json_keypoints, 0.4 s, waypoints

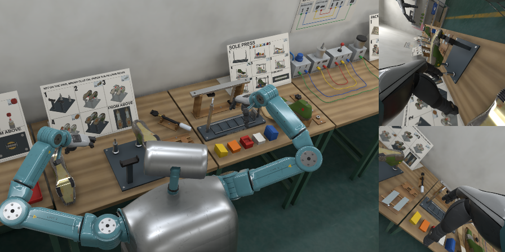R 366 -433 311, 0 0 -100, 100 0 0, 96, tips 15 -12 123, 21 106 124, 4 106 125. L 534 216 202, 44 -1 -90, 0 100 0, 86, tips 15 4 125, 21 -97 126, 4 -97 126. Base. Camera -572 400 1433, 60 -38 -70, -45 -89 9
{"right": {"points": [366.4, -432.7, 430.7, 308.3, -432.5, 310.7, 424.3, -432.6, 310.7], "thumb": [15.0, -11.9, 123.1], "index": [21.2, 105.6, 124.3], "middle": [4.0, 106.2, 125.3]}, "left": {"points": [481.1, 217.1, 309.6, 534.4, 269.4, 201.8, 534.0, 163.6, 202.2], "thumb": [14.9, 4.0, 124.6], "index": [20.8, -97.1, 125.7], "middle": [3.6, -96.7, 125.6]}, "base": [0.0, 0.0, 0.000]}

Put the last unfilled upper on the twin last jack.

{"right": {"points": [366.7, -432.7, 430.3, 308.6, -432.6, 310.4, 424.6, -432.6, 310.3]}, "left": {"points": [474.1, 302.8, 201.2, 541.8, 355.3, 102.0, 541.2, 249.5, 101.9], "thumb": [15.0, 3.9, 124.7], "index": [20.7, -97.5, 125.5], "middle": [3.7, -96.9, 125.6]}, "base": [-0.1, 0.0, 0.000]}
